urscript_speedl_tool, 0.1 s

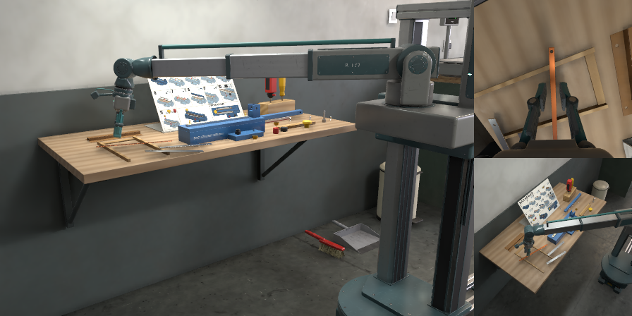R -430 348 1582, -20 98 -6, -28 0 96, 24. Base. Camera 1227, 0 27 96, 100 1 0

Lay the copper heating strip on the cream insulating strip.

speedl(in_tool([-0.012, 0.000, 0.051, 0.00, 0.00, 0.00]), a=5)
rq_move(191)
set_base([0.000, 0.000, 0.00])
